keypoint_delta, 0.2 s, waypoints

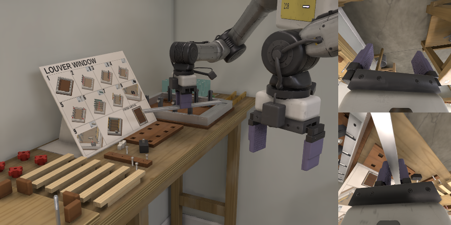R 48 341 1270, 0 100 0, 39 0 -92, 22. L 197 255 624, 0 100 0, 66 0 -75, 94. Base. Camera 453, 0 28 96, 100 0 0

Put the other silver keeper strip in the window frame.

R506499515506500496494500504 L500500500 B500500500
